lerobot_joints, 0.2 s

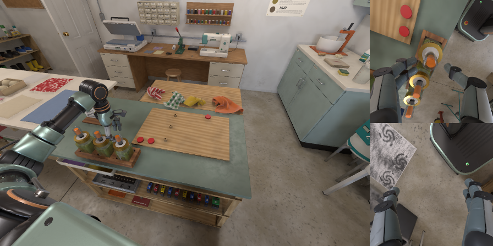R joints -41 8 86 5 -56 -50, 51 -299 640, -18 -4 -98, 61 78 -15, 126, tips 0 -75 146, 12 74 147, -12 74 147. L joints 13 62 97 64 -106 35, 441 510 1072, 0 -1 -100, -89 -46 1, 54, tips 0 34 145, 12 -37 146, -12 -36 146. Torso joints 822. Base. Camera 128 32 1588, 67 26 -69, 37 -93 0
{"right_j1.pos": -40.5, "right_j2.pos": 8.1, "right_j3.pos": 86.4, "right_j4.pos": 5.5, "right_j5.pos": -56.1, "right_j6.pos": -50.2, "right_grip.pos": 100, "right_thumb_x.pos": 0.0, "right_thumb_y.pos": -74.9, "right_thumb_z.pos": 145.6, "right_index_x.pos": 11.5, "right_index_y.pos": 73.7, "right_index_z.pos": 146.7, "right_middle_x.pos": -11.5, "right_middle_y.pos": 73.7, "right_middle_z.pos": 146.7, "left_j1.pos": 13.0, "left_j2.pos": 61.9, "left_j3.pos": 97.5, "left_j4.pos": 64.1, "left_j5.pos": -106.5, "left_j6.pos": 34.6, "left_grip.pos": 43, "left_thumb_x.pos": 0.0, "left_thumb_y.pos": 34.3, "left_thumb_z.pos": 145.3, "left_index_x.pos": 11.5, "left_index_y.pos": -36.7, "left_index_z.pos": 146.1, "left_middle_x.pos": -11.5, "left_middle_y.pos": -36.2, "left_middle_z.pos": 146.0, "t1.pos": 822.0, "forward.pos": 0.0, "left.pos": 0.0, "turn_left.pos": 0.0}

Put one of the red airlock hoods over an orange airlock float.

{"right_j1.pos": -40.5, "right_j2.pos": 8.1, "right_j3.pos": 86.4, "right_j4.pos": 5.5, "right_j5.pos": -56.1, "right_j6.pos": -50.3, "right_grip.pos": 100, "right_thumb_x.pos": 0.0, "right_thumb_y.pos": -74.9, "right_thumb_z.pos": 145.6, "right_index_x.pos": 11.5, "right_index_y.pos": 73.6, "right_index_z.pos": 146.8, "right_middle_x.pos": -11.5, "right_middle_y.pos": 73.6, "right_middle_z.pos": 146.8, "left_j1.pos": 16.4, "left_j2.pos": 61.9, "left_j3.pos": 95.4, "left_j4.pos": 63.8, "left_j5.pos": -108.9, "left_j6.pos": 32.7, "left_grip.pos": 41, "left_thumb_x.pos": 0.0, "left_thumb_y.pos": 34.4, "left_thumb_z.pos": 145.2, "left_index_x.pos": 11.5, "left_index_y.pos": -34.4, "left_index_z.pos": 146.2, "left_middle_x.pos": -11.5, "left_middle_y.pos": -34.2, "left_middle_z.pos": 146.1, "t1.pos": 822.0, "forward.pos": 0.0, "left.pos": 0.0, "turn_left.pos": 0.0}
